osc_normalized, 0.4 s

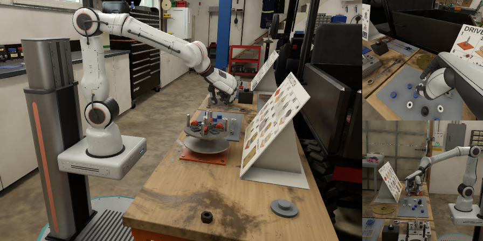R 532 227 105, -11 46 -88, 98 21 -1, 13, tips 21 42 177, 22 91 178, 9 62 105, -14 57 93, -30 56 84. Base. Camera 647 -954 419, -23 91 -33, 97 25 1

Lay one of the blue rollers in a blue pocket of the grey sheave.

[-0.034, 0.282, -0.258, 0.114, 0.015, 0.062, 0.81, 0.000, 0.000, 0.000, 0.000, 0.000, 0.000, 0.000, 0.000, 0.000, 0.000, 0.000, 0.000, 0.000, 0.000, 0.000, 0.000, 0.000, 0.000]
